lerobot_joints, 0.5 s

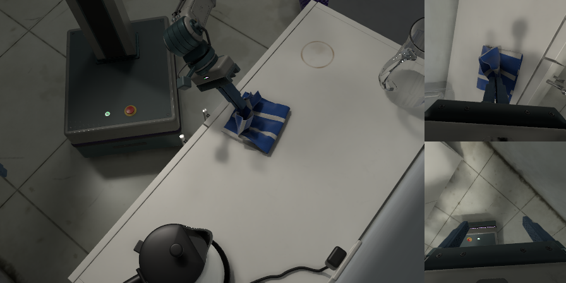R joints 24 0 88 0 -112 0, 599 -240 749, 0 0 -100, 0 -100 0, 110. L joints 6 22 117 -11 -90 -30, 550 445 850, 50 51 -70, -31 -65 -69, 2. Torso joints 709. Camera 1101 413 1839, -42 -4 -91, 10 99 -9
{"right_j1.pos": 24.1, "right_j2.pos": 0.0, "right_j3.pos": 87.8, "right_j4.pos": -0.1, "right_j5.pos": -111.9, "right_j6.pos": 0.0, "right_grip.pos": 100, "left_j1.pos": 5.6, "left_j2.pos": 21.9, "left_j3.pos": 116.7, "left_j4.pos": -11.1, "left_j5.pos": -90.4, "left_j6.pos": -29.9, "left_grip.pos": 2, "t1.pos": 709.2}

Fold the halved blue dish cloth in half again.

{"right_j1.pos": 24.1, "right_j2.pos": 0.0, "right_j3.pos": 87.8, "right_j4.pos": -0.1, "right_j5.pos": -111.9, "right_j6.pos": 0.0, "right_grip.pos": 100, "left_j1.pos": 2.1, "left_j2.pos": 17.0, "left_j3.pos": 115.4, "left_j4.pos": -20.8, "left_j5.pos": -83.0, "left_j6.pos": -29.5, "left_grip.pos": 0, "t1.pos": 709.2}
